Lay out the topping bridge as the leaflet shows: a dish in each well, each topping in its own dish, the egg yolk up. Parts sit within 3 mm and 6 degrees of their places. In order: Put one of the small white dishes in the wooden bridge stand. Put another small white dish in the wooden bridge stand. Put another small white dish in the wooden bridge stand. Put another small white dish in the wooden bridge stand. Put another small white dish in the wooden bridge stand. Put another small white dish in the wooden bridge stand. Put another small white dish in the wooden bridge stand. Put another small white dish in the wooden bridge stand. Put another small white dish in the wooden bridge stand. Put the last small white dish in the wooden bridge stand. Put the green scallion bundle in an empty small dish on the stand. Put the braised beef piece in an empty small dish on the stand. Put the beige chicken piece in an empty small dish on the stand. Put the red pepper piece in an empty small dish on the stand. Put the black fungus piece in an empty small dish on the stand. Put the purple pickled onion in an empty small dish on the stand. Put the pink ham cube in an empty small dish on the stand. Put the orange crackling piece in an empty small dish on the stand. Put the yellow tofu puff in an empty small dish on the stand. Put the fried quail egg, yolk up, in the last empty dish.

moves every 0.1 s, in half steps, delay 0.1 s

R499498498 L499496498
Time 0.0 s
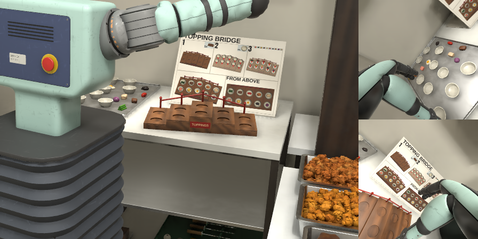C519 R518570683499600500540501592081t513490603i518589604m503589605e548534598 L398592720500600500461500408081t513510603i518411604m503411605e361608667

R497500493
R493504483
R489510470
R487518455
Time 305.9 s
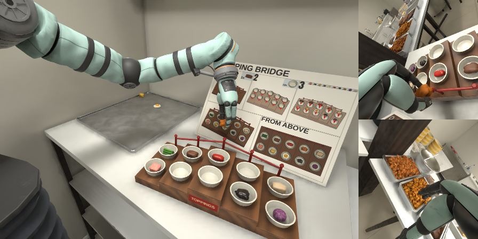C528 R473527209499600501596501471081t513490603i518589604m503589605e406478156 L535561361506600500490500599012t513478604i513445605m505463560e462535393

L521514450501534499500
L521518447499534499500
L522520446500534497500
L522522446501534499500
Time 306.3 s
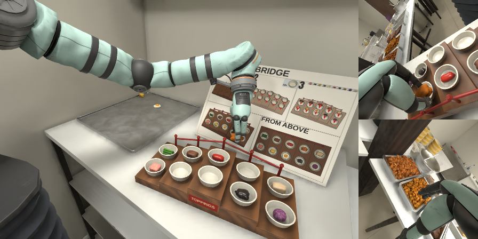C528 R473527209499600501596501471081t513490603i518589604m503589605e406478156 L540566349506600499517500599012t513478604i513445605m505463560e473534382

L519526449501532499500
L515526459500526497500
L511524469500520497500
L504520484
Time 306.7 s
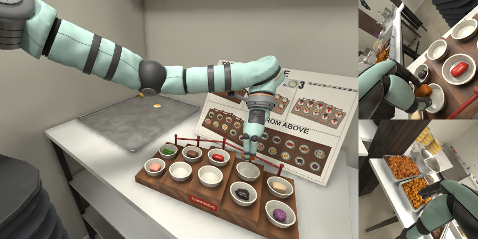C528 R473527209499600501596501471081t513490603i518589604m503589605e406478156 L545572339506600497539500592012t513478604i513445605m505463560e482532369

L499514496500502500500
hold
L497498500501500499500
hold
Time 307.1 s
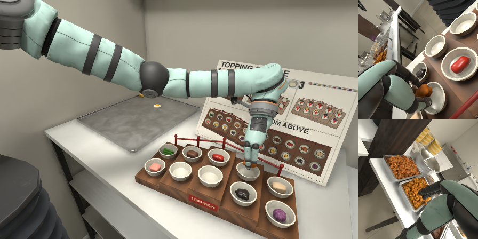C528 R473527209499600501596501471081t513490603i518589604m503589605e405478156 L545575337506600497541500591012t513478604i513445605m505463560e483532366

hold
L499504501
L499512501
L497516500
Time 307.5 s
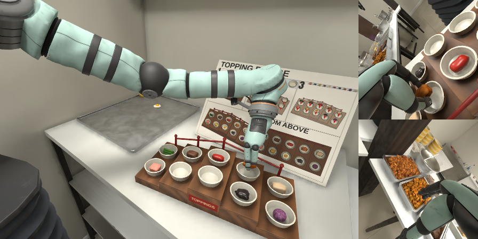C528 R473527209499600501596501471081t513490603i518589604m503589605e405478156 L546577337506600497541500591012t513478604i513445605m505463560e483532366

L497516500500498500500
L497512500
L497508500
L497504500
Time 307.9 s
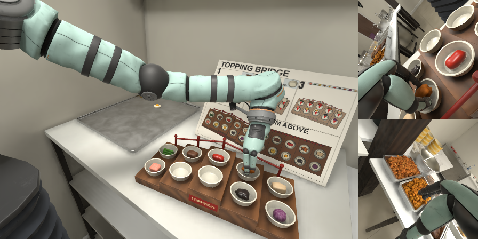C528 R473527209499600501596501471081t513490603i518589604m503589605e405478156 L546581337506600497541500591012t513478604i513445605m505463560e483533364

hold
L499498501
hold
L497496500
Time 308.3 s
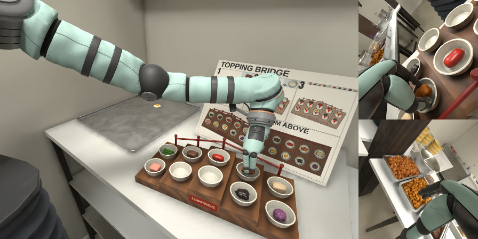C528 R473527209499600501596501471081t513490603i518589604m503589605e405478156 L546581338506600497541500591012t513478604i513445605m505463560e483533364

hold
Lt500498500
Lt500499500i500501500
Lt500501500i500499500
Lt500501500i500498500
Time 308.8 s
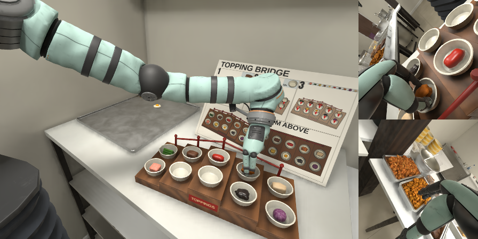C528 R473527209499600501596501471081t513490603i518589604m503589605e405478156 L546581337506600497541500591012t513479604i513445605m505463560e483533364

Lt500502500i500498500
hold
hold
hold
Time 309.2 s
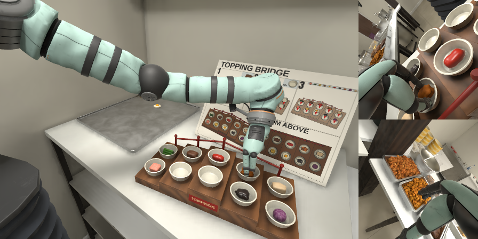C528 R473527209499600501596501471081t513490603i518589604m503589605e405478156 L546581337506600497541500591014t513480604i513443605m505463560e483533364

hold
Lt500502500i500498500
L496498501
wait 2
Lt500503500
Li499497500
L497496500
L497490500
L497484500
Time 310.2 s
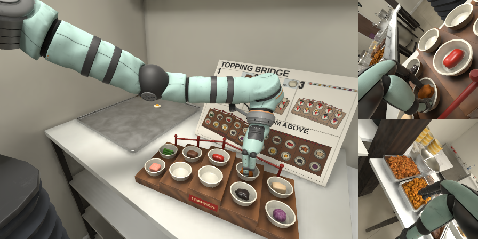C528 R473527209499600501596501471081t513490603i518589604m503589605e406478156 L545581338506600497541500591014t513480604i513443605m505463560e483534364

L497478500i500498501
L497470500t500499500m500500501
L499460496500498500500i500501500m500500502
L501458487500494500500
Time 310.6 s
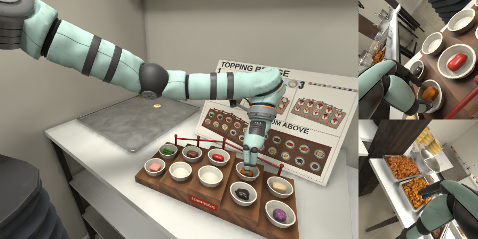C528 R473527209499600501596501471081t513490603i518589604m503589605e406478156 L545577338506600498541500591018t513482604i512440605m505463560e483533366

L508468472500486500500i500501500m500500502
L515480456499478501500e507504476
L518488445499474501500
L518494442500474500500
